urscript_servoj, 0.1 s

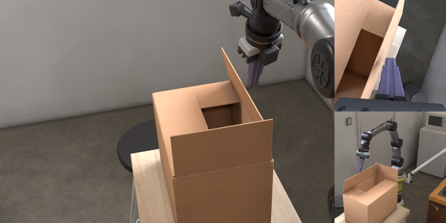R joints -1 8 14 77 0 60 163, 500 4 324, 36 0 -93, 28 -95 11, 0. Camera -355 277 866, 82 -7 -56, -15 -98 -9
servoj([-0.0093, 0.1445, 0.2397, 1.3414, -0.0011, 1.0489, 2.8444])
rq_move(255)

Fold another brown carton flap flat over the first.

servoj([-0.0663, 0.1407, 0.2570, 1.3617, 0.0007, 1.0153, 2.8396])
rq_move(254)
